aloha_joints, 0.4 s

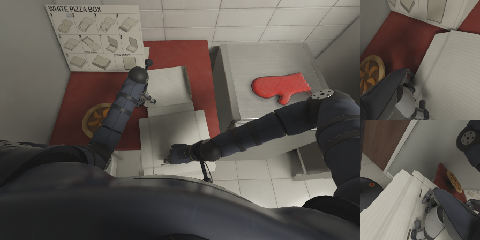R joints 63 16 -131 109 13 -27 32, 235 39 863, 14 3 -99, -25 97 -1, 29, tips 16 17 107, 16 77 108, 6 44 74, -10 40 66, -22 39 59. L joints 11 11 -12 90 2 -100 93, 473 239 880, -5 -42 -90, -10 -90 43, 28, tips 16 -17 107, 16 -77 107, 6 -44 74, -10 -40 66, -22 -39 59. Torso joints 884. Base. Head 11 66. Camera 110 11 1572, 40 7 -91, 18 -98 0
[0.198, 0.200, -0.201, 1.578, 0.029, -1.749, 1.619, 0.30, 0.016, -0.017, 0.107, 0.016, -0.077, 0.107, 0.006, -0.044, 0.074, -0.010, -0.040, 0.066, -0.022, -0.039, 0.059, 1.106, 0.285, -2.292, 1.903, 0.229, -0.478, 0.555, 0.30, 0.016, 0.017, 0.107, 0.016, 0.077, 0.108, 0.006, 0.044, 0.074, -0.010, 0.040, 0.066, -0.022, 0.039, 0.059, 0.884, 0.000, 0.000, 0.000, 0.185, 1.150]

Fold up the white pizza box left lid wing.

[0.201, 0.198, -0.207, 1.572, 0.020, -1.749, 1.623, 0.30, 0.016, -0.017, 0.107, 0.016, -0.077, 0.108, 0.006, -0.044, 0.074, -0.010, -0.040, 0.067, -0.021, -0.039, 0.059, 1.305, 0.234, -2.291, 1.919, 0.400, -0.417, 0.536, 0.30, 0.016, 0.017, 0.106, 0.016, 0.077, 0.108, 0.006, 0.044, 0.074, -0.010, 0.040, 0.066, -0.021, 0.039, 0.059, 0.884, 0.000, 0.000, 0.000, 0.186, 1.150]
